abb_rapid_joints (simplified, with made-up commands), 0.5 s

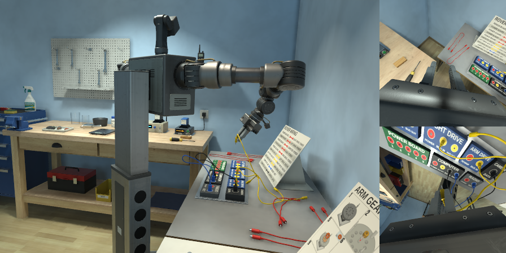R joints 95 60 -110 122 -62 26 -16, 341 -277 241, -36 44 -82, -25 -90 -37, 10. L joints 124 81 -105 137 -61 -7 -57, 474 366 426, 64 -29 -71, -42 -91 0, 32. Torso joints 876. Base. Camera -670 -1163 513, 61 78 -16, 79 -61 3
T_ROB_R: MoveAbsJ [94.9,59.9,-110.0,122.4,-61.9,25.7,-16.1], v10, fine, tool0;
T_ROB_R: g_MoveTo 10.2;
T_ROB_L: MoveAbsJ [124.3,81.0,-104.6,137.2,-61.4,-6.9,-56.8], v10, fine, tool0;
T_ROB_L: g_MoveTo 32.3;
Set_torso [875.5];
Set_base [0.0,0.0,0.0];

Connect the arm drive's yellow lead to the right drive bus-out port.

T_ROB_R: MoveAbsJ [79.6,45.8,-114.9,107.4,-58.6,18.3,3.1], v300, fine, tool0;
T_ROB_R: g_MoveTo 0.0;
T_ROB_L: MoveAbsJ [124.3,81.0,-104.6,137.3,-61.3,-6.9,-56.8], v10, fine, tool0;
